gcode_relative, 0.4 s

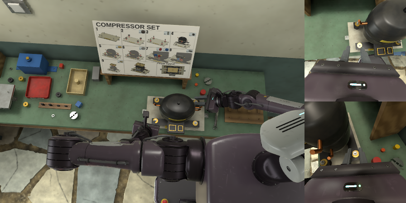R 432 73 60, 17 73 -66, 98 -22 1, 21. L 291 305 130, 56 -10 -82, -17 -98 0, 32. Base. Camera -15 275 1339, 32 2 -95, 5 -100 0

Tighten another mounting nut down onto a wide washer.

T1 G91 G1 X0.8 Y0.5 Z-0.2 A0.0 B-0.1 C16.3 S20.8
